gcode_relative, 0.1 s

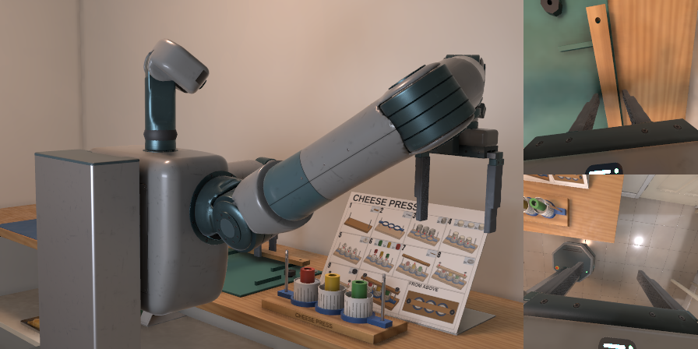R 352 -482 330, 0 0 -100, 0 -100 0, 128. L 776 436 34, 0 0 -100, 100 2 0, 55. Base. Camera -814 -1181 592, 69 71 -14, 72 -70 1

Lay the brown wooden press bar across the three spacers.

T2 G91 G1 X0.0 Y0.0 Z0.0 A0.0 B0.0 C0.0 S20.5
